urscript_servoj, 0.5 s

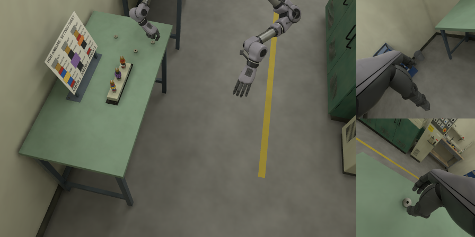R joints -32 26 101 62 -76 -107, 136 -312 60, 0 0 -100, -18 98 0, 43, tips 15 17 124, 23 76 125, 5 76 125, -11 40 66, -27 38 59. L joints -24 56 122 30 -53 33, 408 432 305, 0 0 -100, -100 0 0, 96, tips 15 12 123, 26 -105 124, 5 -106 125, -16 -106 122, -40 -102 103. Torso joints 738. Base. Camera 1473 570 1677, -45 -21 -87, -48 88 3
servoj([-0.5556, 0.4538, 1.7640, 1.0747, -1.3210, -1.8726]) # right
rq_move(140) # right
set_thumb([0.015, 0.017, 0.124]) # right
set_index([0.023, 0.076, 0.125]) # right
set_middle([0.005, 0.076, 0.125]) # right
set_ring([-0.011, 0.040, 0.066]) # right
set_little([-0.027, 0.038, 0.059]) # right
servoj([-0.4108, 0.9696, 2.1239, 0.5276, -0.9337, 0.5700]) # left
rq_move(0) # left
set_thumb([0.015, 0.012, 0.123]) # left
set_index([0.026, -0.105, 0.124]) # left
set_middle([0.005, -0.106, 0.125]) # left
set_ring([-0.016, -0.106, 0.122]) # left
set_little([-0.040, -0.102, 0.103]) # left
set_torso([0.738])
set_base([0.000, 0.000, 0.0000])

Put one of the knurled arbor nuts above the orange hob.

servoj([-0.4758, 0.3855, 1.5954, 1.0371, -1.3080, -1.9784]) # right
rq_move(167) # right
set_thumb([0.015, 0.022, 0.124]) # right
set_index([0.023, 0.070, 0.125]) # right
set_middle([0.005, 0.070, 0.125]) # right
servoj([-0.4100, 0.9681, 2.1240, 0.5275, -0.9348, 0.5688]) # left
